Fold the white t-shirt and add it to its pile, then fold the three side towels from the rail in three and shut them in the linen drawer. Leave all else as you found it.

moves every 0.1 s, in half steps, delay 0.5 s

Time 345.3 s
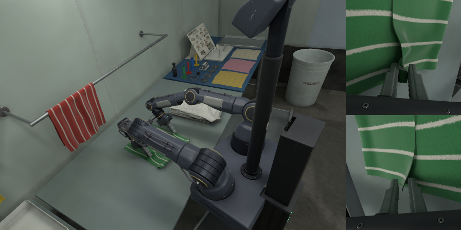C538 R472732501552574459442567546014e508659494 L437732455553574459559433454014e443650421

R480482517517500523500 L483482517517500523500
R483474514518500524500 L484474515518500524500
R490466507518500524500 L491468511520500526500
R499464499518500524500 L500464503521500524500
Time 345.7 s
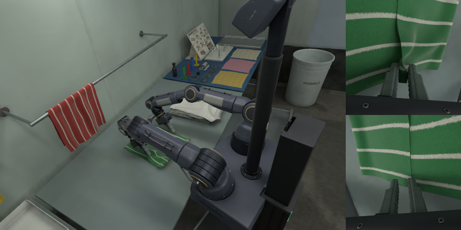C538 R470731503548580463437560549014e508656495 L434731458547580463563440451014e443647421

R510464487518500524500 L516462493520500523500
R519466479518502521500 L524466488517500520500
R517478483511502514500 L521480490510500513500
R509490492
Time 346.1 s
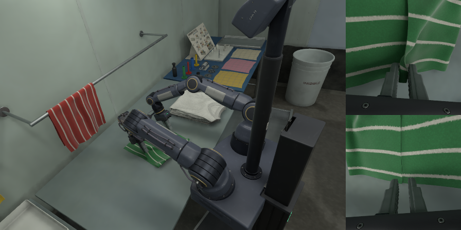C538 R466728506536589472429545555014e512642497 L431728461535589472570455445014e443636418

L501500499
R501500499 L501500499500500500500
L503498497
hold
